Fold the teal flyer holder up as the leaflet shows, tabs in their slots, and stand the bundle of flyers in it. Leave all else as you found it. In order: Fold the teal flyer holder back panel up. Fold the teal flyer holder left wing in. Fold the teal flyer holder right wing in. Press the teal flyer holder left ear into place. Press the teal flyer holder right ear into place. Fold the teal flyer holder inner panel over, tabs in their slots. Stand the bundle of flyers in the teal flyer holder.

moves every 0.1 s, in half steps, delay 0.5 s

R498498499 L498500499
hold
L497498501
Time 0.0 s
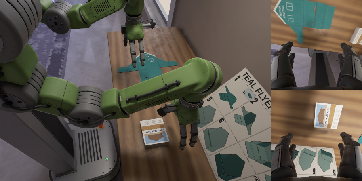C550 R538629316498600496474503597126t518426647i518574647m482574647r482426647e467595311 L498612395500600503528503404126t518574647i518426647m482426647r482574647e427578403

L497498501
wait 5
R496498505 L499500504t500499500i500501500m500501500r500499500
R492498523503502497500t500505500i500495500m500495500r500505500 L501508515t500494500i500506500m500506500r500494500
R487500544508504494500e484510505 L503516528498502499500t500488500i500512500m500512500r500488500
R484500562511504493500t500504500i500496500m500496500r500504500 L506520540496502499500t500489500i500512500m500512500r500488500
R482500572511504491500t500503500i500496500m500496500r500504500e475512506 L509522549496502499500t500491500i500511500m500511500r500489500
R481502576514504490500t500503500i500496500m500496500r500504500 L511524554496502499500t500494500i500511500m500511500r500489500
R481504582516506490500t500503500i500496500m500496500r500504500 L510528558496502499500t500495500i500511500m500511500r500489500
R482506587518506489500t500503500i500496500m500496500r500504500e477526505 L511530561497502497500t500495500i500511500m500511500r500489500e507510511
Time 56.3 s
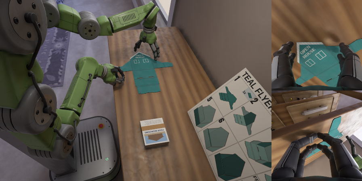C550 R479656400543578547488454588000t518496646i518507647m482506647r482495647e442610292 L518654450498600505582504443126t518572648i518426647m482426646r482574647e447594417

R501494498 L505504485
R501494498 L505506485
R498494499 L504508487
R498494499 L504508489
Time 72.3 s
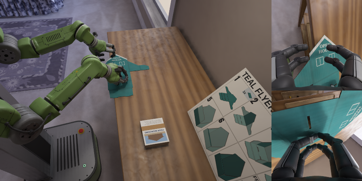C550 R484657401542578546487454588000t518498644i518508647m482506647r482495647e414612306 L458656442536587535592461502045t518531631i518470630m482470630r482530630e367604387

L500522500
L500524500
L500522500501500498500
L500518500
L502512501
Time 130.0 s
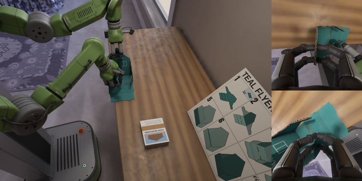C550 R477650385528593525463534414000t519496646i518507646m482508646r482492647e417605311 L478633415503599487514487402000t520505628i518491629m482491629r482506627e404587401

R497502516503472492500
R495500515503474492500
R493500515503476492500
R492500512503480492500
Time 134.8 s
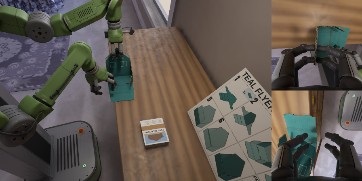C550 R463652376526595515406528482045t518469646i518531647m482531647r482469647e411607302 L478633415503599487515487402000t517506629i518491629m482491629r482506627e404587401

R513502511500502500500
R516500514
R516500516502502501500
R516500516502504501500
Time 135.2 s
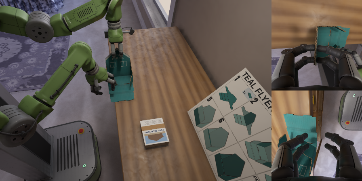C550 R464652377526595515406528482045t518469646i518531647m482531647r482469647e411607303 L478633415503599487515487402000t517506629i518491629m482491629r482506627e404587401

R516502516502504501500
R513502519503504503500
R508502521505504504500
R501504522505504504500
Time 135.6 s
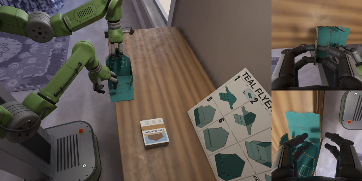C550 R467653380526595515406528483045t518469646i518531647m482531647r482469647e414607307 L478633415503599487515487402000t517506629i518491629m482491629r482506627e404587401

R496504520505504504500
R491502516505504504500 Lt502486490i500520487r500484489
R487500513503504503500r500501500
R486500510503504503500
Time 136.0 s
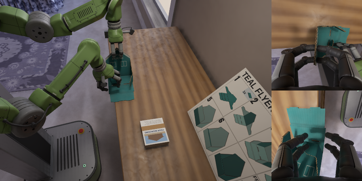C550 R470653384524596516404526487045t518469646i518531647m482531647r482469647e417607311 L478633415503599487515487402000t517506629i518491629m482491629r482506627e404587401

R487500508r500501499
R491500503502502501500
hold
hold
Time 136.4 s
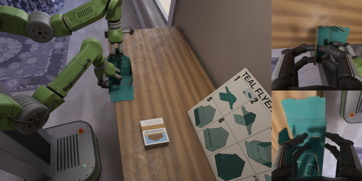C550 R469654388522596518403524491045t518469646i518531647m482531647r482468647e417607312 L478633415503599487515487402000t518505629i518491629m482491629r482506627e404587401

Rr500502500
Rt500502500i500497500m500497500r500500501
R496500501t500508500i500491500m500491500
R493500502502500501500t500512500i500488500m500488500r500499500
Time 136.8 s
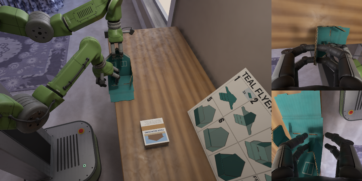C550 R467654390521596519403523493045t518469646i518531647m482531647r482468646e417607312 L478633415503599487515487402000t519505629i518491629m482491629r482506627e404587401

R492502504t500512500i500487500m500487500
R494502504502498501500t500512500i500487500m500487500
R494500504t500500499i500498498m500498498r500505499
R492498504503500499500t500500498i500496497m500496497r500511498
R492498506t500502498i500493496m500494496r500516497
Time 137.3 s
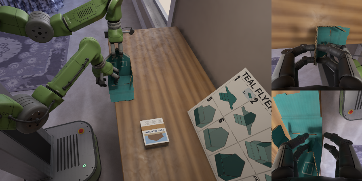C550 R466655390521596519403523493031t518476646i518524647m482524647r482467647e417607312 L478633415503599487515487402000t519505629i518491629m482491629r482506627e404587401

R494500506500500500500t500505498i500493497m500493497
R494500504t500506499i500492498m500492498r500511498
R494500504t500506499i500494499m500493499r500508499
Ri500495499m500494499r500506499
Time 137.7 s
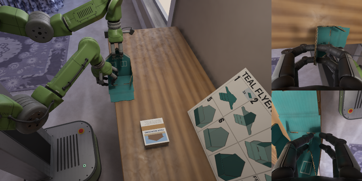C550 R465655391521596521403523493016t518483646i518515645m482515645r482470646e416607312 L478633415503599487515487402000t519505629i518491629m482491629r482506627e404587401

Rt500504499i500495499m500494499r500506499
Rt500505499i500495499m500494498
Rm500493498
Rt500505498
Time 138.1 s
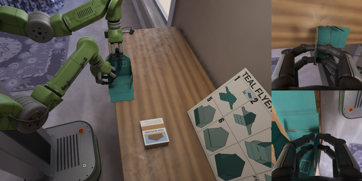C550 R464655393521596521403523493000t518490644i518506643m482508643r482483644e416607313 L478633415503599487515487402000t519505629i518491629m482491629r482506627e404587401

Rt500505498i500495498
R501500498t500504498i500497498m500495498r500502499
R504498493t500501500i500499500m500498500r500501500
R507496485t500499500i500501500m500501500r500499500
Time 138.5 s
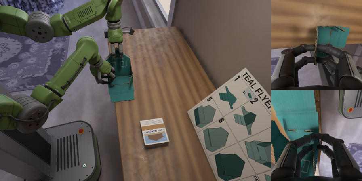C550 R464655393521596521403523493000t519491645i518504643m482506644r482486644e416607313 L478633415503599487515487402000t519505629i518491629m482491629r482506627e404587401

R507494479500502500500t500498500i500502500
R508492477t500497500i500503500m500502499r500498500
R506486475499504497500t500497500i500504500m500502499r500498499 Lt499486489
R504482474499506497500t500493500i500509501m500508500r500494500
R504480476500506500500t500491501i500514502m500513501r500489501
R506476477500506500500t500492502i500513503m500511502r500490502
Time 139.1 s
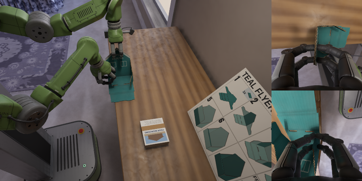C550 R465654391521596521403523493000t519491645i518504643m482508645r482485644e416607311 L478633415503599487515487402000t519505629i518491629m482491629r482506627e404587401

R509468480500508500500t500495502m500507502r500495502
R510466482500510500500t500497501i500505502r500500502 L497508497
R513468485500512500500i500503501r500503501
R517474487500512500500r500504500
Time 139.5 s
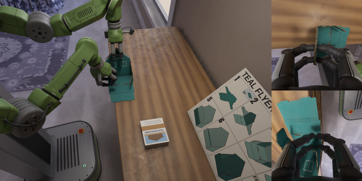C550 R466651385523595520403524496010t519485645i518510643m482513644r482481644e415607308 L478633415503599487515487402000t518505629i518491629m482491629r482506627e404587401

R523482489500512500500
R527490490499514502500
R532494494501514503500
R537494496502514501500
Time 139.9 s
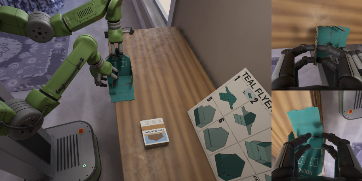C550 R468644381524595519403524503027t519478647i518521646m482522646r482474647e415606308 L478633415503599487515487402000t518505629i518491629m482491629r482506627e404587401

R537496497502514501500
R537496502502514501500
R538500506502514501500
R539502511503514499500
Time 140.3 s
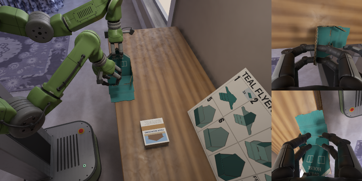C550 R474641379525595517403523513029t519477647i518522647m482522646r482477646e417605310 L478633415503599487515487402000t518505629i518491629m482491629r482506627e404587401

R538502513504514499500
R535504514504512499500
R528506511504512501500
R519508506502510501500
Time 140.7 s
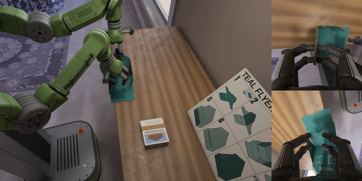C550 R483640379525595515405521523029t519477647i518523647m482522646r482477646e422605314 L478633415503599487515487402000t518505629i518491629m482491629r482506627e404587401

R508512503503506499500
R500518500
R499524497
R499526497
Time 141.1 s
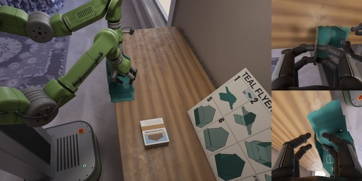C550 R491642383527595515408520533029t519477647i518523647m482522646r482477646e426604318 L478633415503599487515487402000t518505629i518491629m482491629r482506627e404587401

R498526499
R498524499
R501514498
hold
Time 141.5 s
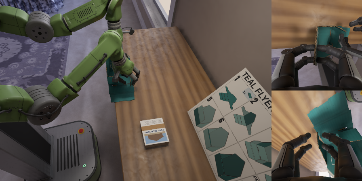C550 R493645383527595515409520537029t519477647i518523647m482522646r482477646e426604317 L478633415503599487515487402000t518505629i518491629m482491629r482506627e404587401

hold
hold
R496498499t500505500i500495500m500496500r500505500
R497496497
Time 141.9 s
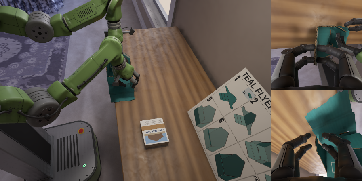C550 R493651383527595515409520537029t519477647i518523647m482522646r482477646e426605317 L478633415503599487515487402000t518505629i518491629m482491629r482506627e404587401

R497496497500498500500t500505500i500495500m500496500
Rt500505500i500495500m500496500r500505500
Rt500505500i500495500m500496500r500505500
Rt500505500i500495500m500496500r500505500
Rt500505500i500495500m500496500r500505500
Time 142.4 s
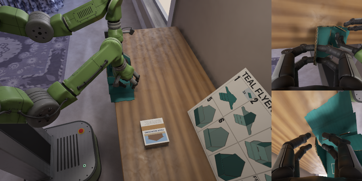C550 R492651383527595515409520537025t519480647i518521647m482521646r482479646e425605316 L478633415503599487515487402000t518505629i518491629m482491629r482506627e404587401

Rt500505500i500495500m500496500r500505500
Rt500505500i500495500m500496500r500505500 Lt500486487r500484490
Rt500505500i500495500m500496500r500505500
Rt500504500i500495500m500496500r500505500
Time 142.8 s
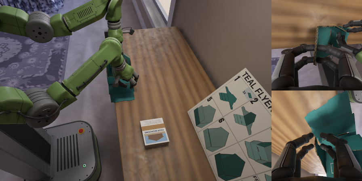C550 R492650383527595516409520536012t519486647i518515647m482516646r482485647e425605316 L478633415503599487515487402000t518505629i518491629m482491629r482506627e404587401

Ri500496500m500495500r500505500
Rm500495500r500501500
Rt500503498i500494497m500496498r500504498
R496500501502506501500t500507497i500489495m500492496r500510495
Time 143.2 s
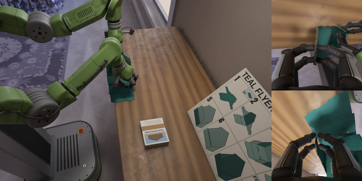C550 R492650383527595516409520536001t519492647i518509647m482512646r482490647e425605316 L478633415503599487515487402000t518505629i518491629m482491629r482506627e404587401

R492500504503512503500t500511495i500484492m500487493r500516492
R490500505505518504500t500511495m500486493
R487502506507520504500i500485492
R487502508509522505500
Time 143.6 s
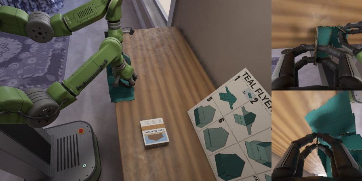C550 R492650383527595516409520536000t519494647i518507648m482509647r482492647e425605316 L478633415503599487515487402000t518505629i518491629m482491629r482506627e404587401

R487502508511524506500
R488502511513524506500
R487502513512526508500
R489502513514528509500
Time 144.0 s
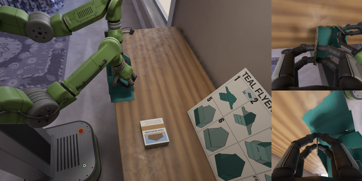C550 R491651384527595515413517546000t519495646i518506647m482508646r482494646e425606316 L478633415503599487515487402000t518505629i518491629m482491629r482506627e404587401

R491502514515528507500
R493502515515528507500
R493502515514528509500
R494502513514528509500
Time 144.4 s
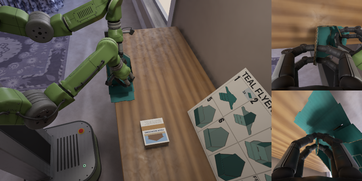C550 R488651386525595518422509562000t519495647i518506647m482508646r482494646e423607316 L478633415503599487515487402000t518505629i518491629m482491629r482506627e404587401

R496502513516528509500
R495502515516526509500
R495504515514524509500
R496504513512524508500
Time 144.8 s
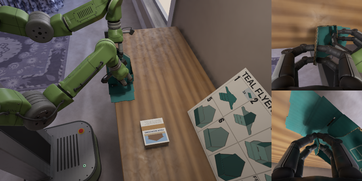C550 R486652390524594523438497578000t519495647i518506647m482509647r482494646e423607315 L478633415503599487515487402000t518505629i518491629m482491629r482506627e404587401

R496502511512524508500
R496502511512520508500
R496502511512518508500
R497502509510516508500
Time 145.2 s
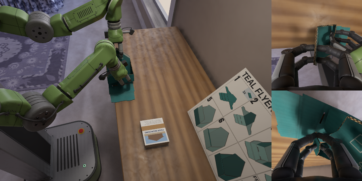C550 R486652393524593527457485589000t519495647i518506647m482510647r482493646e422608315 L478633415503599487515487402000t518505629i518491629m482491629r482506627e404587401

R499502510508514507500
hold
R499500504503500503500
R497500503
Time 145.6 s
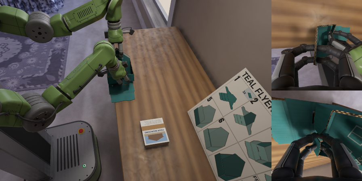C550 R485653395524592531475475594000t519495647i518506647m482511648r482493646e422608314 L478633415503599487516487402000t518505629i518491629m482491629r482506627e404587401

R497502503502498501500
hold
hold
R499498497498492499500
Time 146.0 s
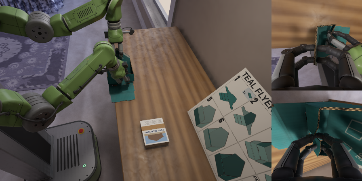C550 R486653396524591533485470594000t519495647i518506647m482512648r482493646e422608315 L478633415503599487516487402000t518505629i518491629m482491629r482506627e404587401

R498496493494488498500t500504497i500492495m500489494r500508496
R499494489493484496500t500489500i500508499m500504498r500492500
R500492487493482496500t500479500i500522500m500517499r500478501
R503492484491480495500t500477501i500524501m500521500r500476501
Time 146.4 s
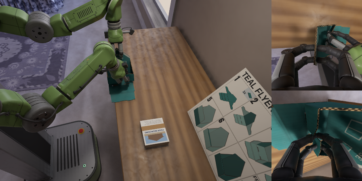C550 R485653396524591533485470594000t519495647i518506647m482512648r482493646e422608314 L478633415503599487516487402000t518505629i518491629m482491629r482506627e404587401

R504492482489478494500t500484500r500480500
R504488482489478494500i500509500m500508500r500491500
R505484485489476494500r500498500
R506480487489474494500
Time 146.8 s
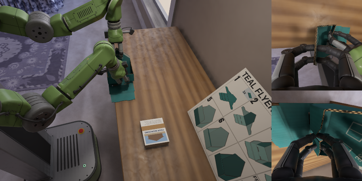C550 R485652395523592531476474594003t519490646i518508645m482512646r482490646e422608314 L478633415503599487516487402000t518505629i518491629m482491629r482506627e404587401

R508476488489474494500
R510476489489472494500
R510476489489470494500
R510480489489470494500
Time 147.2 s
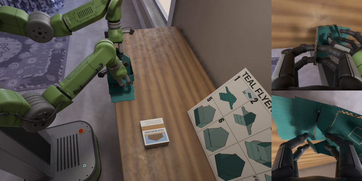C550 R486650391522593528460482590044t519470646i518530647m482531647r482468646e422607314 L478633415503599487515487402000t518505629i518491629m482491629r482506627e404587401

R513482487489470494500
R513486487489470494500
R515488488489468494500
R515490488489468496500
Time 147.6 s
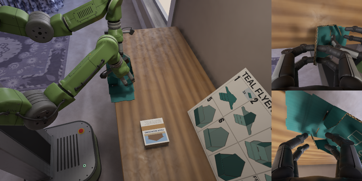C550 R488645388521595525442492581046t519469646i518531646m482531647r482469647e425606316 L478633415503599487515487402000t518505629i518491629m482491629r482506627e404587401

R516490489489470496500
R518492489489470494500
R518494489491470495500
R518498489491470495500
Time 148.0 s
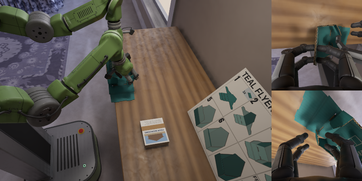C550 R491642386519596522424500565046t519469646i518531646m482531647r482469647e428604317 L478633415503599487515487402000t518505629i518491629m482491629r482506627e404587401

R518500489493472496500
R518502489494474494500
R520504490494474494500
R516508490495476496500
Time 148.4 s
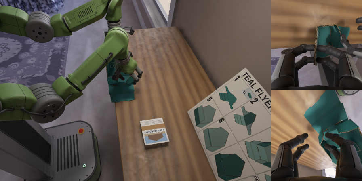C550 R494640383518597519411508545046t519469646i518531646m482531647r482469647e431602319 L478633415503599487515487402000t518505629i518491629m482491629r482506627e404587401

R511510493497478497500
R506514496497482497500
R503520499497488497500
R497532501
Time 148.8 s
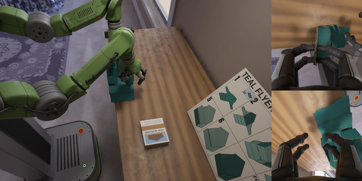C550 R499640381518597517404513524046t519469646i518531646m482531647r482469647e434600320 L478633415503599487515487402000t518505629i518491629m482491629r482506627e404587401

R495536503
R495524503
Li499520488m499521484r499484491
R498500499
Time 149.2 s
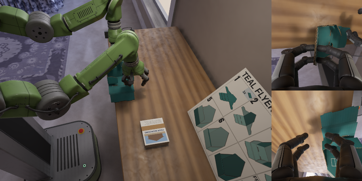C550 R501643380517597517402516508046t519469646i518531646m482531647r482469647e435600320 L478633415503599487515487402000t518505629i518491629m482491629r482506627e404587401

hold
hold
R494500504
R491502509
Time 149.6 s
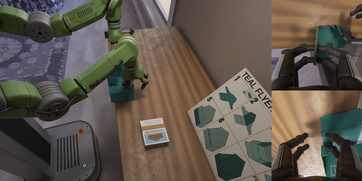C550 R501649380517597517402516507046t519469646i518531646m482531647r482469647e434602320 L478633415503599487515487402000t518505629i518491629m482491629r482506627e404587401

R486502510500496500500
R480502510503494499500
R473502510503494499500
R472502508503494499500
R475502511504494499500
